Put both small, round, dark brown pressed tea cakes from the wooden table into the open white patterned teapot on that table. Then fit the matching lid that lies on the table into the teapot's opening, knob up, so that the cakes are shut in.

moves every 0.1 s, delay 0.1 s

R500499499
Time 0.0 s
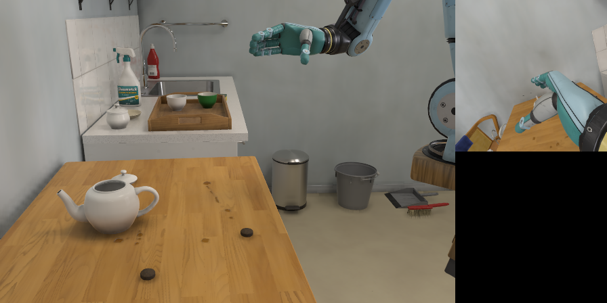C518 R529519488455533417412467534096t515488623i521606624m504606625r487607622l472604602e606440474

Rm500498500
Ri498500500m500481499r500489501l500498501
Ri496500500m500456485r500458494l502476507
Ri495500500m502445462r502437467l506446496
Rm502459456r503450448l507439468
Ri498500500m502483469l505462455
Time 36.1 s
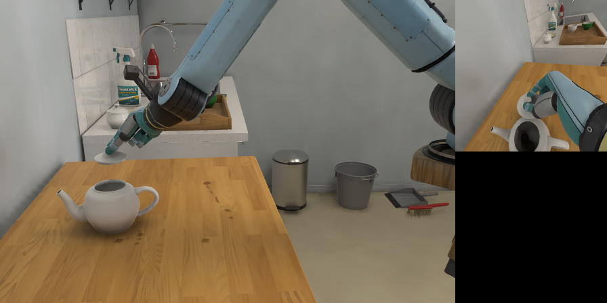C518 R435571474428569490485498599005t515532624i516559626m507545562r490542556l478542551e543469459

hold
R501499498
hold
hold
R503500489
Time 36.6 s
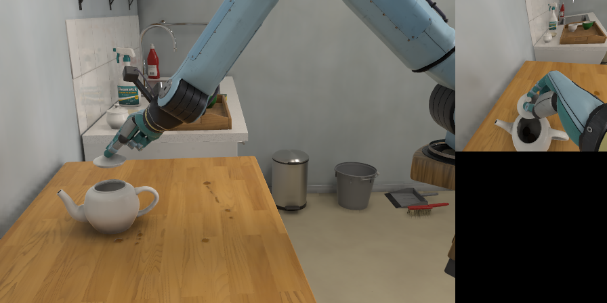C518 R435572472428569490484498599005t515532624i516559626m507545562r490542556l478542551e543469458

R505503479
R506508470
R506514471
R505516478
R503516489
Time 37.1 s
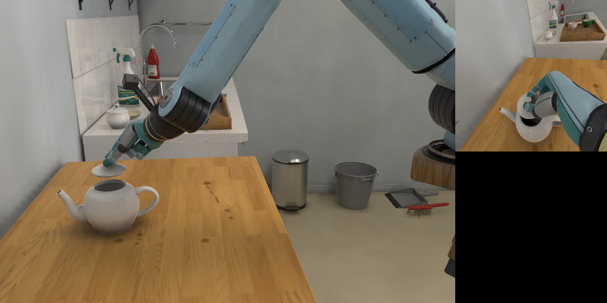C518 R437575463428569490484498599005t515532624i516559626m507545562r490542556l478542551e542470454

R502513496
R501512499
R501510500
R501509500
R501505500t502509498r500501500
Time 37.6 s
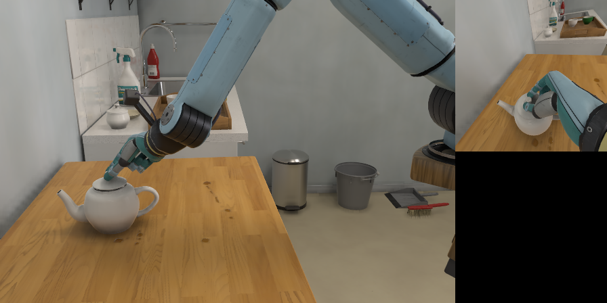C518 R438581462428569490484498599005t515532624i516559626m507545562r490542556l478542551e539474453

hold
R501500500
hold
hold
R501499500t501504499i501496499
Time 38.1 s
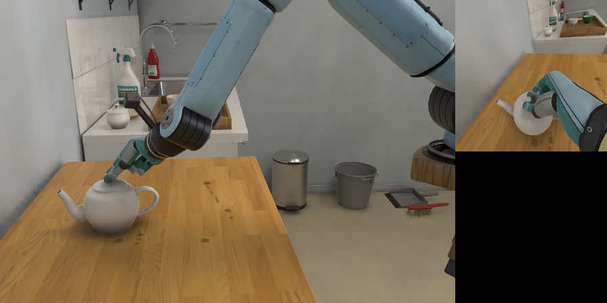C518 R438582462428569490484498599005t516532625i516559626m507545562r490543556l478542551e538475453

Rt499500500i500501500
Rt500499500
hold
Rt500499500i500501500
R501498499t500499500
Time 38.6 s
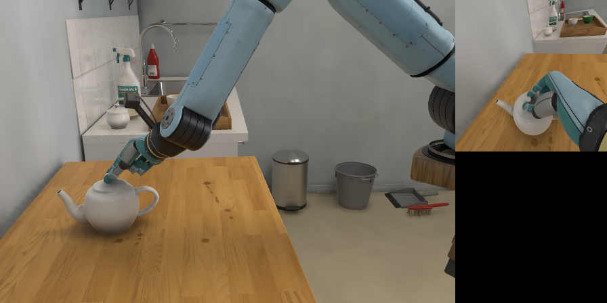C518 R438582462428569490484498599008t516530625i516561626m507545562r490543556l478542551e538475453

Rt500495500i499505500m500500501
Rt500493500i499508500m500500502r500500503l500500503
R501498500t499491500i499511500m500499504r500499504l501498505
R501497500t500490500i500511500m500498508r500496505l501497504
R501492500t500489499i500511499m500499504r500498505l501498504
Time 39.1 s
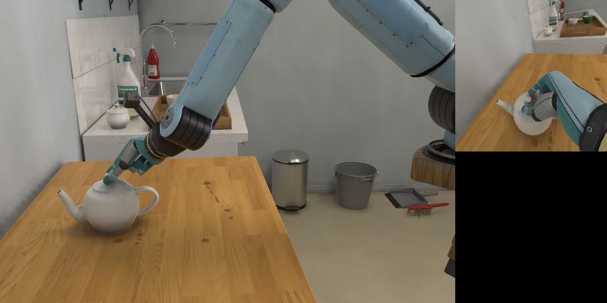C518 R438582461428569490484498599020t515522625i515571626m507545566r490542559l478541555e538475453

R503486500t500490499i500509499m500499507r500500504l500500503
R507476500t500494500r500501503l500500503
R513467501i500503500r500500502
R523459502
R533456503r500499501
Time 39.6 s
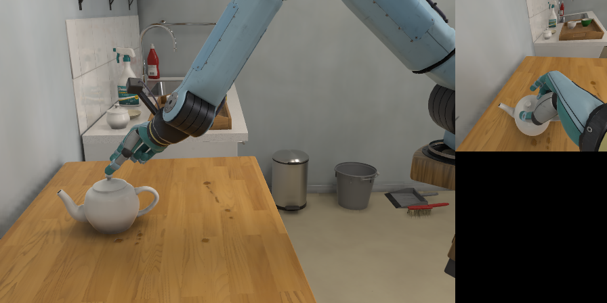C518 R440574462428569490484498599036t515511625i515581625m507543574r490541565l478539559e543470453

R539459504
R539465504r500500501
R533474504
R526482503
R515490502
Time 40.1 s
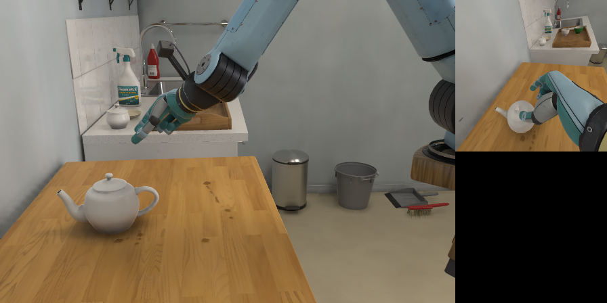C518 R456558464428569490484498599036t515511625i515582625m507543574r490540566l479539559e561454455

hold
R502498500
hold
hold
hold
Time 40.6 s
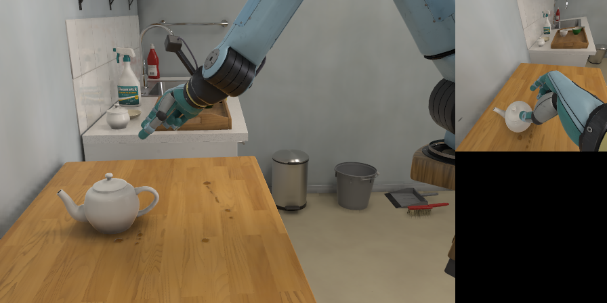C518 R458557464428569490484498599036t515511625i515582625m507543574r490540566l479539559e563453455

hold
hold
hold
hold
hold
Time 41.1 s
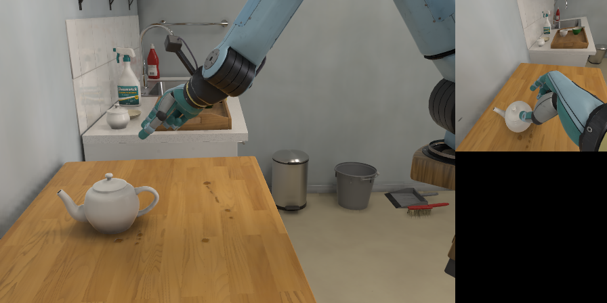C518 R458557464428569490484498599036t515511625i515582625m507543574r490540566l479539559e563453455

hold
hold
hold
hold
hold
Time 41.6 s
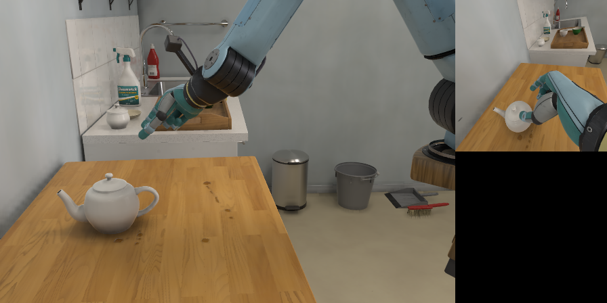C518 R458557464428569490484498599036t515511625i515582625m507543574r490540566l479539559e563453455

hold
hold
hold
hold
hold
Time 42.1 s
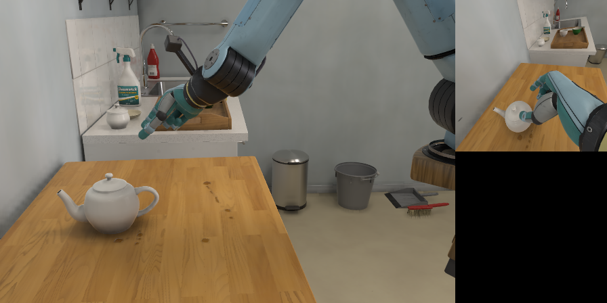C518 R458557464428569490484498599036t515511625i515582625m507543574r490540566l479539559e563453455

done
